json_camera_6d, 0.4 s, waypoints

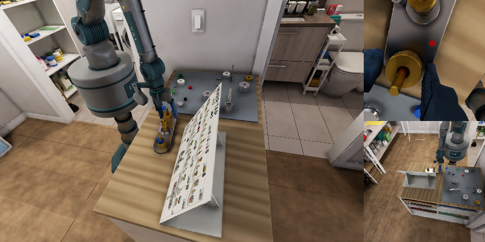R -94 -29 855, 8 70 71, -99 -4 15, 54. Base. Camera 615, -8 -71 -70
{"arm": {"position": [-0.094, -0.029, 0.855], "rotation": [-0.129, 0.710, -0.693, -0.988, -0.035, 0.148], "gripper": 0.054}, "base": [0.000, 0.000, 0.000]}

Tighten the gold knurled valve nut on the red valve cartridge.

{"arm": {"position": [-0.092, -0.021, 0.846], "rotation": [0.322, 0.652, -0.686, -0.944, 0.278, -0.179], "gripper": 0.054}, "base": [0.000, 0.000, 0.000]}
